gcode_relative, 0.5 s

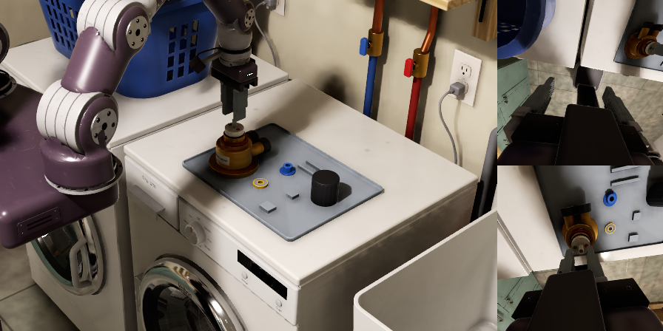R 503 -55 144, 0 0 -100, 1 -100 0, 26. L 409 184 292, 0 0 -100, 0 -100 0, 94. Base. Camera -493 -1236 1031, 55 62 -55, 76 -65 2

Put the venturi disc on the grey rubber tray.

T1 G91 G1 X0.2 Y-2.3 Z-21.6
